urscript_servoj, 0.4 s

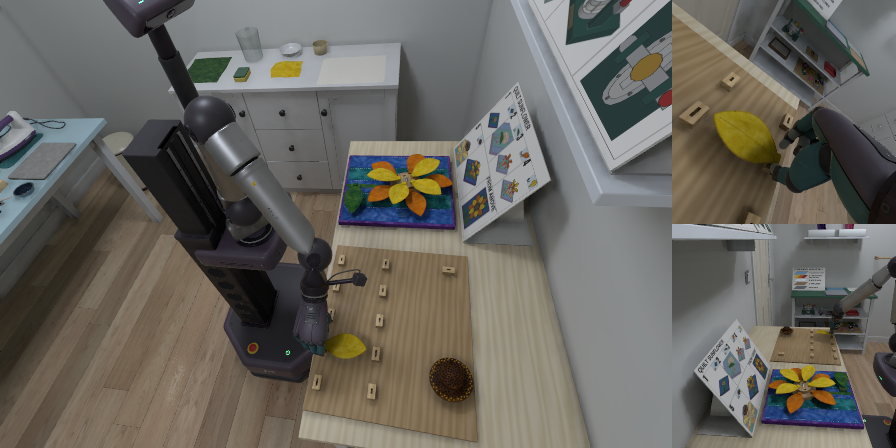R joints 44 14 8 119 -61 38 101, 345 -329 47, 0 -4 -100, -2 -100 4, 12, tips 15 28 124, 15 66 125, 6 43 74, -10 40 66, -21 39 59. Torso joints 555. Base. Camera 514 -606 883, -18 60 -78, 98 16 -11
servoj([0.7713, 0.2500, 0.1312, 2.0790, -1.0709, 0.6581, 1.7705])
rq_move(224)
set_thumb([0.015, 0.028, 0.124])
set_index([0.015, 0.066, 0.125])
set_middle([0.006, 0.043, 0.074])
set_ring([-0.010, 0.040, 0.066])
set_little([-0.021, 0.039, 0.059])
set_torso([0.555])
set_base([0.000, 0.000, 0.0000])

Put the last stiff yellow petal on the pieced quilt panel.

servoj([0.7648, 0.2676, 0.1217, 2.0865, -1.1010, 0.6437, 1.8062])
set_index([0.015, 0.065, 0.125])
